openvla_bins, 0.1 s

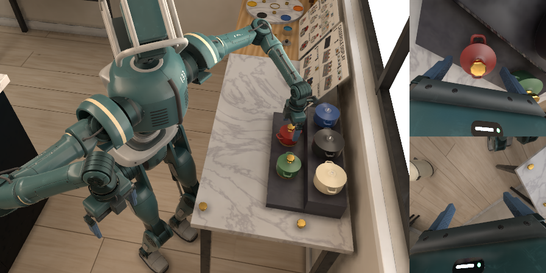R -230 207 930, -1 66 75, 63 -58 52, 110. L 361 -36 1515, -1 66 75, 17 74 -65, 108. Base. Camera 1216, 1 -66 -75

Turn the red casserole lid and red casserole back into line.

128 128 128 128 128 128 255 128 130 130 128 128 128 233 128 128 128
